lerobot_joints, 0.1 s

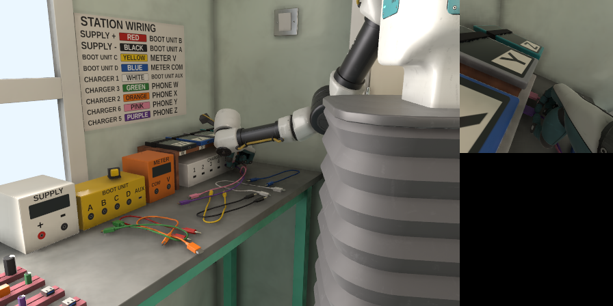R joints 13 29 58 -18 -77 121, 376 -619 20, 19 -22 -96, -49 -87 10, 0, tips 16 37 105, 19 53 108, 7 44 70, -10 41 62, -21 40 56. Torso joints 434. Base. Camera 214 604 361, 14 -96 -23, -99 -14 0
{"j1.pos": 13.2, "j2.pos": 29.1, "j3.pos": 58.3, "j4.pos": -17.7, "j5.pos": -76.9, "j6.pos": 120.6, "grip.pos": 0, "thumb_x.pos": 16.0, "thumb_y.pos": 37.3, "thumb_z.pos": 105.5, "index_x.pos": 19.0, "index_y.pos": 53.0, "index_z.pos": 107.5, "middle_x.pos": 6.6, "middle_y.pos": 43.6, "middle_z.pos": 69.9, "ring_x.pos": -9.8, "ring_y.pos": 40.9, "ring_z.pos": 62.1, "little_x.pos": -21.2, "little_y.pos": 39.6, "little_z.pos": 56.0, "t1.pos": 433.6, "forward.pos": 0.0, "left.pos": 0.0, "turn_left.pos": 0.0}

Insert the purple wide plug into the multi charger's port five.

{"j1.pos": 11.6, "j2.pos": 29.3, "j3.pos": 61.0, "j4.pos": -17.1, "j5.pos": -78.2, "j6.pos": 120.6, "grip.pos": 11, "thumb_x.pos": 18.0, "thumb_y.pos": 28.3, "thumb_z.pos": 107.5, "index_x.pos": 18.0, "index_y.pos": 66.1, "index_z.pos": 107.5, "middle_x.pos": 6.6, "middle_y.pos": 43.6, "middle_z.pos": 71.9, "ring_x.pos": -9.8, "ring_y.pos": 39.9, "ring_z.pos": 65.1, "little_x.pos": -20.5, "little_y.pos": 38.3, "little_z.pos": 58.2, "t1.pos": 433.6, "forward.pos": 0.3, "left.pos": -0.1, "turn_left.pos": 0.0}
